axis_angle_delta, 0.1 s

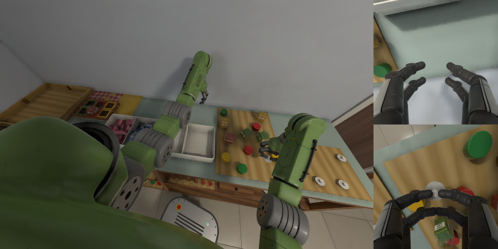R 510 -225 76, 0 0 -100, 0 100 0, 8, tips 18 -12 131, 18 12 130, -18 6 128, -18 -6 128. L 691 241 125, 3 5 -100, -9 100 5, 41, tips 18 29 147, 18 -29 146, -18 -29 147, -18 29 147. Base. Head 26 53. Camera 101 35 673, 54 26 -80, 43 -90 0

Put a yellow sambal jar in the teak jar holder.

right position: 0.0 -0.1 0.0; rotation: 0.87 0.49 -0.04 0.1; gripper: 0.0; thumb: 0.0 0.6 -0.3; index: 0.0 -1.2 -0.8; middle: 0.0 -0.5 -0.3; ring: 0.0 0.6 -0.3
left position: 0.0 -0.1 0.0; rotation: 0.96 0.27 -0.07 0.1; gripper: 4.1; thumb: 0.0 0.0 0.0; index: 0.0 0.1 0.0; middle: 0.0 0.0 0.0; ring: 0.0 0.0 0.0
base: 2.0 -5.6 -1.5
